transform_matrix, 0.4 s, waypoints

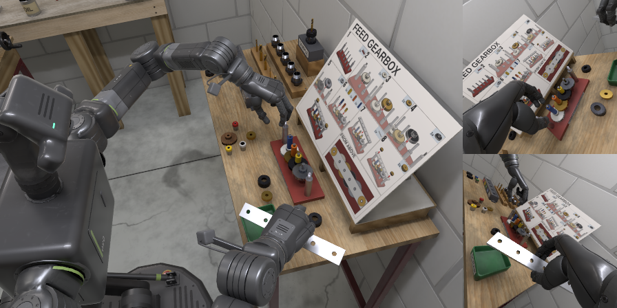R 507 -107 138, 25 28 -93, 62 69 37, 26, tips 15 25 124, 24 66 126, 6 67 125, -10 43 56, -22 42 51. L 551 220 144, 18 -9 -98, -86 48 -20, 27, tips 15 -25 125, 24 -68 126, 7 -68 125, -10 -41 66, -21 -39 60. Base. Camera 404 -448 782, 2 67 -74, 98 -14 -10
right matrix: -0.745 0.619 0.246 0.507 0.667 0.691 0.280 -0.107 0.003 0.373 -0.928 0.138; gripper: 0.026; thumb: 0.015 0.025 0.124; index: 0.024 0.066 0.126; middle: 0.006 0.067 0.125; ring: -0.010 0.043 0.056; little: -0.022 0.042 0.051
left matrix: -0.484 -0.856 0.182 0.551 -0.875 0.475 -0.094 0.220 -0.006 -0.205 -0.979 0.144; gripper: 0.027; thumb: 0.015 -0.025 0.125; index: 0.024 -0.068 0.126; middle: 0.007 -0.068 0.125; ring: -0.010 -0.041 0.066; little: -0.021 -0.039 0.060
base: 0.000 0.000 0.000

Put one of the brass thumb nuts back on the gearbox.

right matrix: -0.733 0.636 0.240 0.509 0.680 0.683 0.268 -0.100 0.006 0.360 -0.933 0.139; gripper: 0.011; thumb: 0.017 0.050 0.116; index: 0.022 0.054 0.122; middle: 0.006 0.058 0.122; little: -0.021 0.042 0.051
left matrix: -0.469 -0.786 0.402 0.498 -0.883 0.416 -0.216 0.325 0.002 -0.456 -0.890 0.141; gripper: 0.028; thumb: 0.015 -0.026 0.125; middle: 0.007 -0.068 0.126; ring: -0.010 -0.040 0.065
